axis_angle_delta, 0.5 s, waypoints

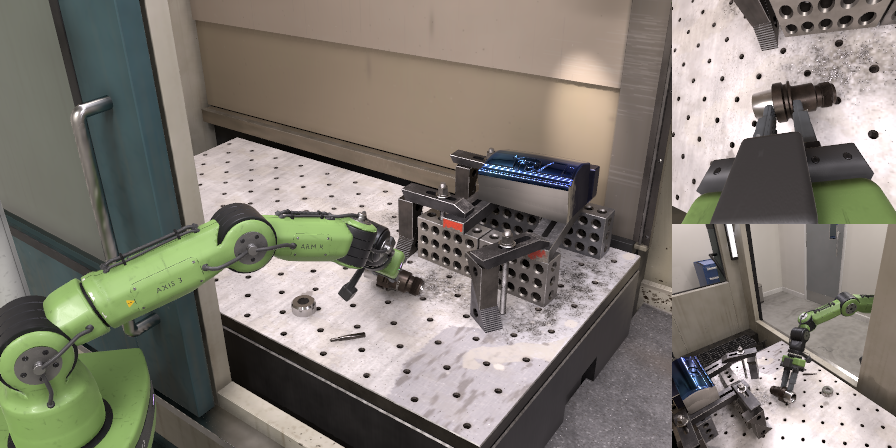R 565 379 59, 22 65 -73, 83 -52 -21, 27. Camera 409 -822 838, 5 87 -48, 99 -9 -6

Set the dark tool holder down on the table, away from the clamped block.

position: -1.0 -1.0 1.5; rotation: -0.68 -0.32 0.66 0.6; gripper: 0.0
